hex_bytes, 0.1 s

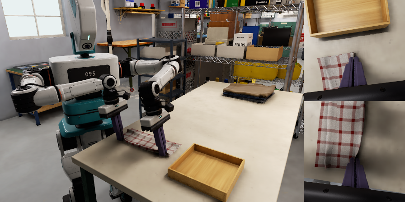R -150 484 864, 15 99 -6, -59 4 -81, 2. L 37 484 739, 19 98 -9, -59 4 -81, 2. Base. Camera 499, -1 34 94, 100 2 0

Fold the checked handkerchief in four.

800800800800800800FF4800800800800800800FF6800800800
